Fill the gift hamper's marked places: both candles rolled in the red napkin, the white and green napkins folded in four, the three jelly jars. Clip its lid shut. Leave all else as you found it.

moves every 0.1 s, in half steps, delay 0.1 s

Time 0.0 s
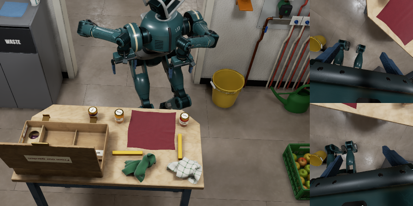C549 R469847611498600500407498462110e411809658 L546845606500600499407499462110e591823658

hold
B503499497
B511495490
B522490481
B533484472
B542479464
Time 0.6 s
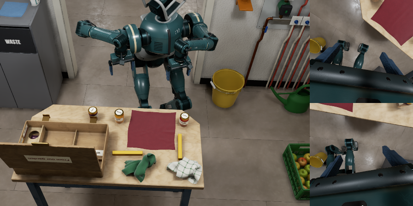C549 R464847607498600500406498466110e409809656 L541845598499600499406499466110e589823651

B549476457
B553474452
B556472450
B557471449
B556471450
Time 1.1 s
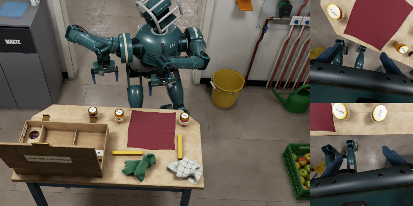C549 R441847586498600500401498483110e396809645 L516845565499600499402499483110e573823611

B553473453
B548476458
B541480464
B532485471
B521490480
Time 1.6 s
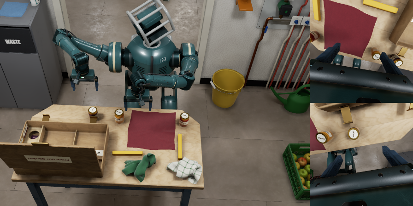C549 R417847571498600501400498499110e381809637 L487846538499600499400499499110e549823573

B510495490
hold
hold
hold
hold
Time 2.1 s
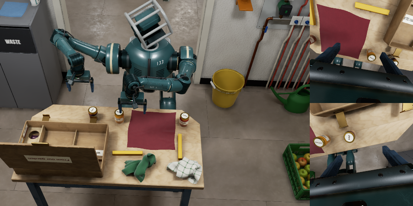C549 R413847570498600501400498502110e378809636 L482845535499600499400499501110e543823565

L505502497500500500491
L536512490e542496494
L568526482500500500487e579488492
L583532481e596482497
L584532483500500500492e590480504
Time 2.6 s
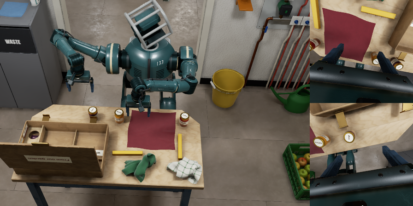C549 R413847570498600501400498502110e378809635 L492849533499600499400499501093e552822564

L582530479e584480512
L582530475502500499491e575494512
L582530475
L583532476500500500491
L581530473
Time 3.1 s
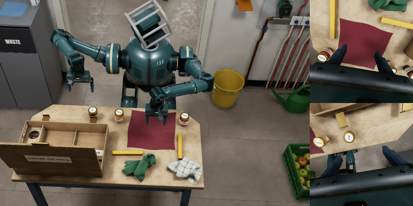C549 R413847570498600501400498502110e378809635 L515858526499600499400499501071e574820566

L579528469500500500491
L579530469
L580532471500500500492e548516513
L582534475
L578530477
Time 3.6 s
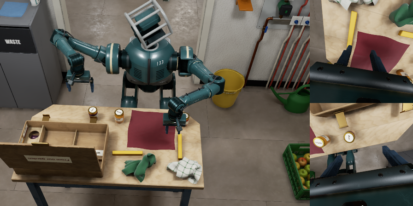C549 R413847570498600501400498502110e378809635 L537866519499600499400499502050e589826568

L551520484
hold
hold
hold
L500500500
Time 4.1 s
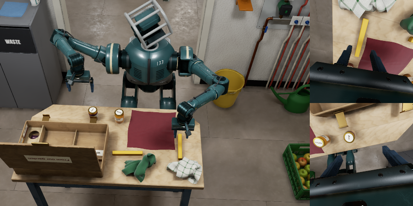C549 R413847570498600501400498502110e378809635 L545870516499600499400499501050e596829571

R502500499499500498500
R504502498499504494500
R510504497496508488500
R515504494493510483500e492512511
R520504491491512475500e492514515
R527502488492516468500e488524516
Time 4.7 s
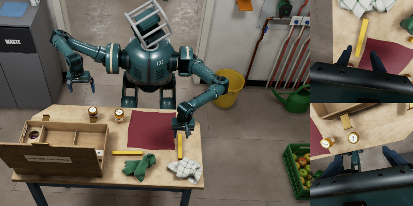C549 R416848569508600497401509508110e377812637 L545870516499600499400499502050e596829570

R533500485491520462500e485532515
R540496481490524456500e483538516
R545488478491526448500e481544515
R549478474493528440500e481550510
R552466470497530434500e481556508
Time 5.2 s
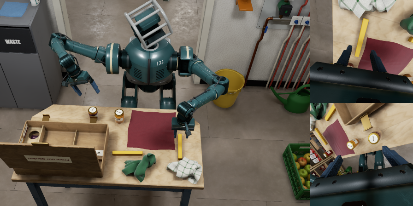C549 R426846564546587483417549525110e373820641 L545870516499600499400499502050e595829570

R555454466500530428500e483562502
R554440465505530420500e486564494
R547428461511528415500e486570487
R542418460517524412500
R534410457525520407500
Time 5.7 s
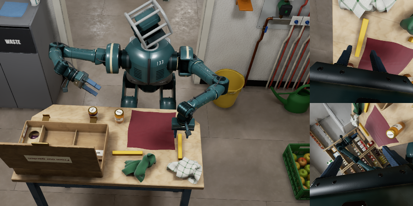C549 R441827553589531466488587548110e368841639 L545870516499600499400499501050e596829570

R527406454533516405500e499566460 Le501500502
R521408450541508403500e503562446
R522410448549500404500e510554434
R523424440557494406500e514544429
R530436437564488412500e519532424
